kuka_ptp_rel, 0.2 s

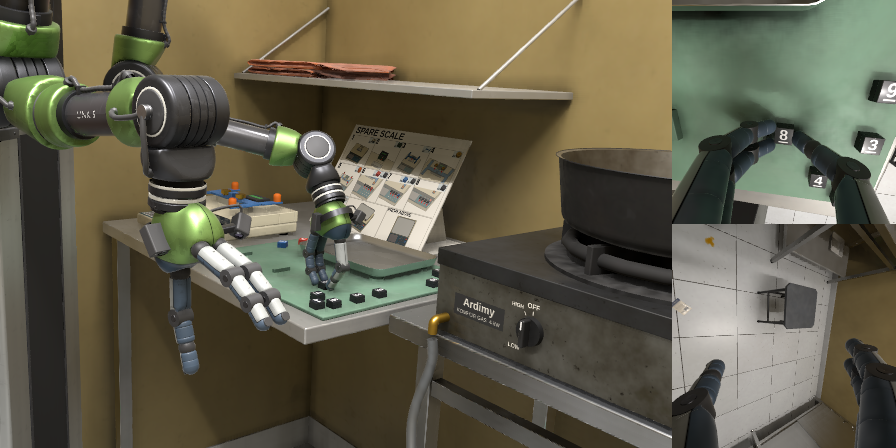R joints 35 -22 118 0 -100 0, 336 -398 148, 48 -34 -81, 66 -47 58, 126, tips 0 -75 146, 12 74 147, -12 74 147. L joints 10 -16 94 33 -61 112, 375 229 27, -6 6 -100, 69 -72 -9, 17, tips 0 17 146, 12 -17 147, -12 -16 148. Torso joints 844. Base. Camera 498 -1076 423, -8 97 -21, 99 9 5

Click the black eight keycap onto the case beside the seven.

L: GRIP(0.8)
L: SET_thumb({thumb_x 0.0, thumb_y -4.8, thumb_z -3.5})
L: SET_index({index_x 0.0, index_y 3.1, index_z -1.1})
L: SET_middle({middle_x 0.0, middle_y 3.7, middle_z -2.0})
